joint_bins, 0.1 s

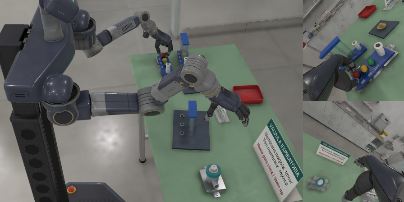R joints -11 87 32 68 -32 -109 -25, 620 -253 1225, 0 0 -100, 100 0 0, 96, tips 15 -12 123, 21 106 124, 4 106 125, -13 107 122, -28 104 102. L joints 88 51 -55 63 65 -69 -45, 421 603 870, -1 0 -100, -100 3 1, 16, tips 15 -31 124, 25 -64 126, 6 -60 125, -10 -43 55, -22 -42 51. Torso joints 605. Base. Camera 409 -1283 2204, -2 75 -66, 100 2 0

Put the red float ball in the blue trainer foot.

128 128 128 128 128 128 128 255 128 128 128 128 128 128 128 128 128 128 128 128 128 128 128 128 127 128 127 128 129 127 48 128 130 128 128 126 128 128 127 128 128 128 128 128 128 128 128 128 128 128
